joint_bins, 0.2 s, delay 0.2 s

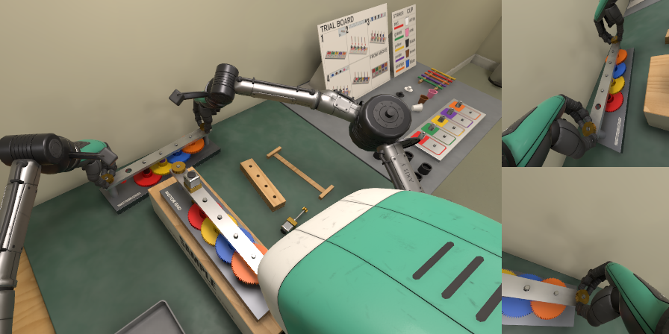R joints 138 24 -111 70 85 -70 60, 735 -125 92, 0 1 -100, 97 -23 0, 18, tips 15 30 124, 25 63 125, 5 63 125, -10 41 58, -21 41 53. L joints 119 40 -80 71 95 -70 -7, 705 165 91, -1 0 -100, -77 63 1, 18, tips 20 -30 124, 24 -64 125, 6 -61 125, -10 -40 59, -21 -40 54. Torso joints 83. Base. Camera 201 189 621, 48 -46 -75, -62 -78 8

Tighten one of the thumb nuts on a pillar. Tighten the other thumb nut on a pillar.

124 113 127 109 129 107 153 8 128 128 128 128 128 128 128 128 128 128 128 128 128 128 128 127 111 136 93 139 104 76 3 127 128 127 128 128 128 128 128 128 128 128 127 128 127 127 128 128 128 128
